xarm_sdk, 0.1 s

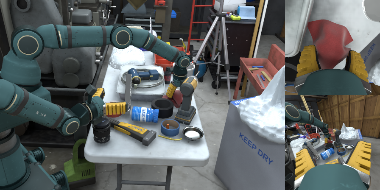R 429 303 252, 0 100 3, 100 0 0, 87. L 331 800 37, 0 1 -100, 42 91 1, 68. Camera 1095 -239 772, -60 62 -51, 70 72 4
right.set_servo_cartesian([429.2, 303.0, 252.5, 1.5, -88.0, -91.5])
right.set_gripper_position(848)
left.set_servo_cartesian([330.8, 800.4, 36.5, 179.2, -0.3, 155.0])
left.set_gripper_position(667)

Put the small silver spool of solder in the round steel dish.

right.set_servo_cartesian([429.2, 302.8, 252.6, 1.6, -88.0, -91.5])
left.set_servo_cartesian([330.8, 800.8, 36.3, 178.9, 0.1, 155.0])
left.set_gripper_position(609)
